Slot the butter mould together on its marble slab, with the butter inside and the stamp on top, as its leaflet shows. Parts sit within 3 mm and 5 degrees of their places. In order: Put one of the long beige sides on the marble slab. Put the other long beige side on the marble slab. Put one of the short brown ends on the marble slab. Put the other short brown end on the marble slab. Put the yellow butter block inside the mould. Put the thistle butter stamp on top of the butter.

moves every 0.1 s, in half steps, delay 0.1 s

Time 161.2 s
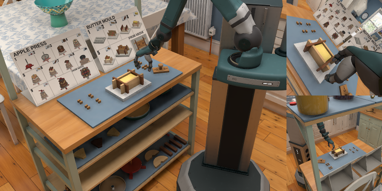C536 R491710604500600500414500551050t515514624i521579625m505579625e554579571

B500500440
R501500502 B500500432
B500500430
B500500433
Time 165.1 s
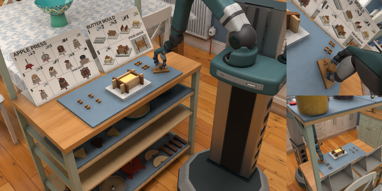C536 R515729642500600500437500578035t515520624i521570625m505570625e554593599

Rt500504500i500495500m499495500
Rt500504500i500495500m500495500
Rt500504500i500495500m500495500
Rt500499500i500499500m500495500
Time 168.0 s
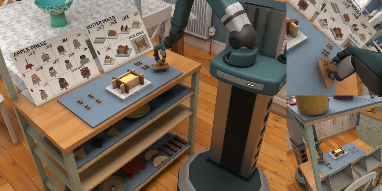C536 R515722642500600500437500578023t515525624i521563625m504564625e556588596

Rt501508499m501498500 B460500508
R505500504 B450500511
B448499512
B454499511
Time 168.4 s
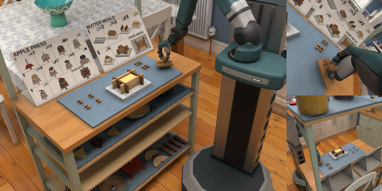C536 R523723652500600500436500577023t515525624i521563625m504564625e565588607

B467500506
B483500502
hold
hold
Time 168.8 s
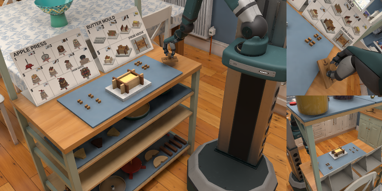C536 R530723661499600500434500575023t516525625i522563625m504564625e573588617

hold
hold
hold
hold
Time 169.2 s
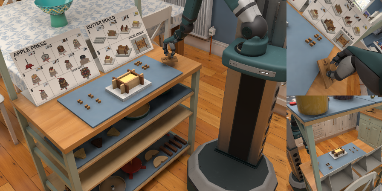C536 R530723661500600500434500575023t516525625i522563625m504564625e573588617

R499498498
R499496498
R496492498
R493490497500498500500
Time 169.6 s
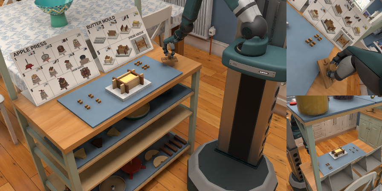C536 R529722660500600500434500575023t516525625i522563625m504564625e573588617

R489486495t502508498m500497499
R485482493500496500500
R484480491500496500500
R482480491500496500500
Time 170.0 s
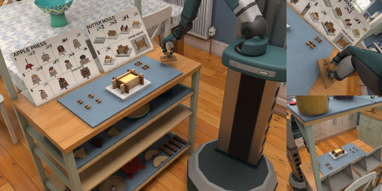C536 R527719659500600500433500574023t517525624i522563625m504564625e573586615

R476478487500494500500
R473478485500492500500
R469478483500492500500
R466478480500492500500
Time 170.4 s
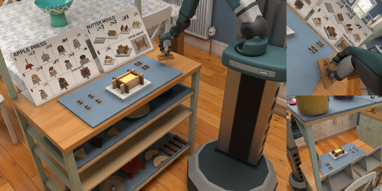C536 R523715657500600500430500571023t517525624i522563625m504564625e573584611

R464478476498492501500
R462478473498490501500
R458480471500490500500
R457482469500488500500
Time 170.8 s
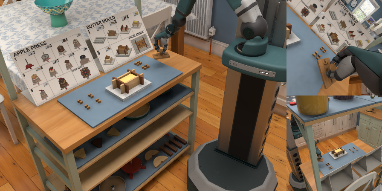C536 R515711653500600500426500567023t517525624i522563625m504564625e572582607

R454482466499488498500
R450482464498488501500
R452484463498488501500
R451486461500488500500t499508498
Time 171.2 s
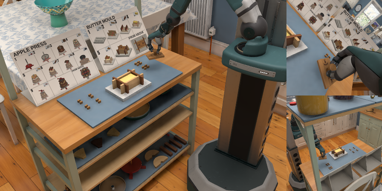C536 R506707646500600500420500560023t517525624i522563625m504564625e570581603

R450488457500488500500
R451490454498488501500
R451492451500488500500
R451492451500486500500
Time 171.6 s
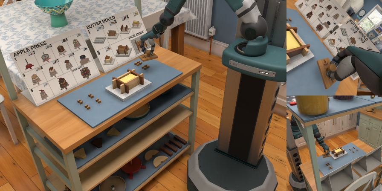C536 R496704638500600499415501553023t516525624i522563625m504564625e567581598

R453492450500486500500
R456492450498488501500
R459494448498488501500
R462498449500488500500
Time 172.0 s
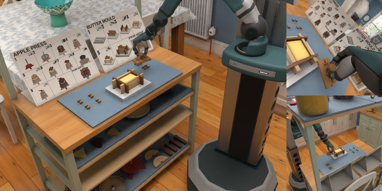C536 R486703628500600499410501544023t516525624i522563625m504564625e564582594

R465498449500488500500
R467500452500490500500
R468500454498490501500
R470502453499490498500
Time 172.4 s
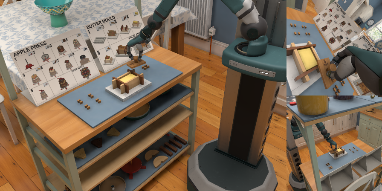C536 R479702618501600499407501537023t516525624i522563625m504564625e561583590

R474502455499490498500
R476502458498492501500
R478504462498492501500
R480504465500492500500
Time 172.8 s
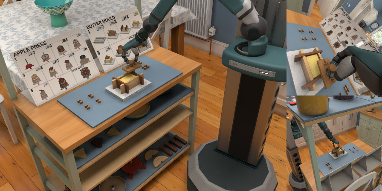C536 R473703609501600499405502530023t516525624i522563625m504564625e558584587

R483508468500494500500
R487510470498494501500
R488510476
R492512481500496500500
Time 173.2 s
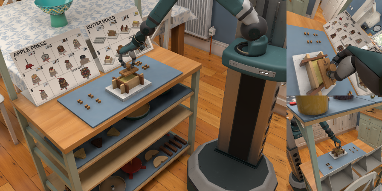C536 R470705602501600499403502526023t516525624i522563625m504564625e555586584

R494514487
R497512492
R498508497t501508499
R500506500
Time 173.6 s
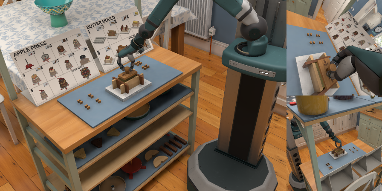C536 R468707599501600499403502524023t516525624i522563625m504564625e553588583

R500502500
hold
hold
R500500500
R500502500502498499500
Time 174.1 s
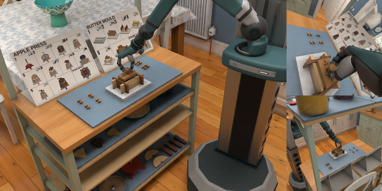C536 R468708599501600499403502524023t516525625i522563625m504564625e553589584

R500504500
R499506498502498499500
R499506498
R499506498
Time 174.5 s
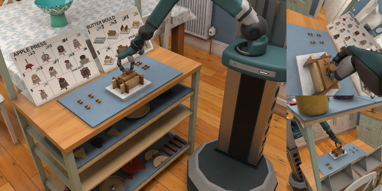C536 R468709599502600499403502523023t516525625i522563625m504564625e552589584

R498506501501500502500
R498506501
R500506500
R502506499
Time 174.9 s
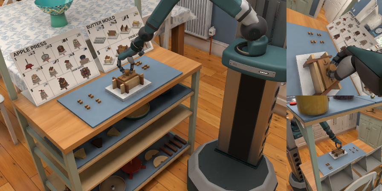C536 R468711599501600500403501522023t516525625i522563625m504564625e551590584

hold
R501502502
hold
R500500500
hold
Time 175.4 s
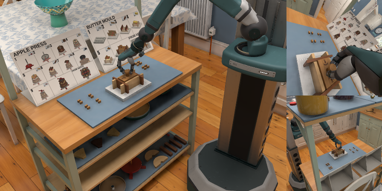C536 R468711599501600500403501522023t516525625i522563625m504564625e551591584

hold
R500502500
R502504499
hold
R503502501
R501504502
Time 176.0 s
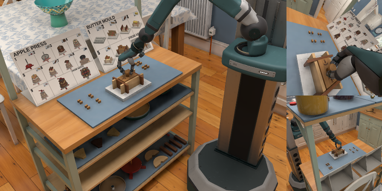C536 R468712599501600500403501522023t516525625i522563625m504564625e551591584

R500504500
hold
Rt501509498
R500504500t501511497i499494498m500497499
Rt501512497m500496499
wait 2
Rt500506499i500497499m500498499
Rt501500500i501500500m500500499
Rt500498500i500502500m500502500
Rt500496500i500504500m500504500
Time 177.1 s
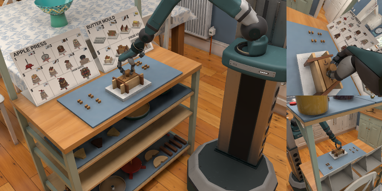C536 R468712599501600500403501522024t516525624i521564625m504564625e551591584

Rt499490500i499512500m500513500
Rt499487500i500516500m500516500
Rt499492500
Ri500506500
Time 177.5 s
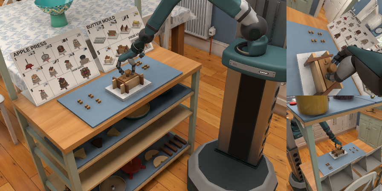C536 R468713599501600500403501522045t516515625i521575625m504576625e550591584

hold
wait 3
R500494500t500489500i500511500m500511500
R500488500t500477499i500523499m500523500
R502478499t500478499i500522499m500522500
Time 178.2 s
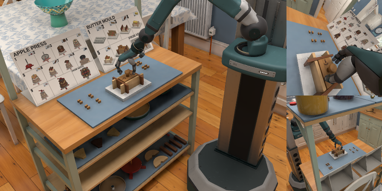C536 R468712599501600500403501522059t515510625i521584626m504584625e551591584

R502470499
R504458499
R508450504
R514442510500502500500t500499500
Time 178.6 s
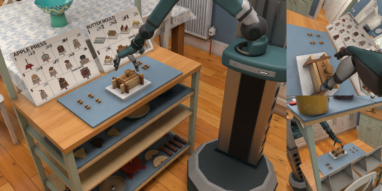C536 R469706599501600500403501522096t515489623i521605625m504606625e554587583

R524440517499504498500
R537444525499508498500
R546450531500510500500
R557458536500510500500
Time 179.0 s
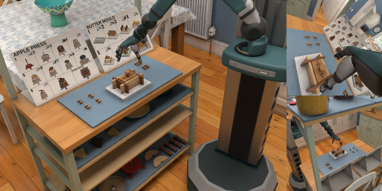C536 R474694603502600500403502526096t515488623i521604625m504606625e562579583

R566464539502510499500
R571472539500512500500
R568476535499512498500
R566478532499512498500
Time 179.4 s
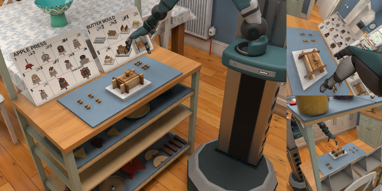C536 R487686610501600500406501533096t515488623i521604625m504606625e574572583

R564482529501510497500
R560486527502510499500
R553490524500508500500
R544494518500508500500
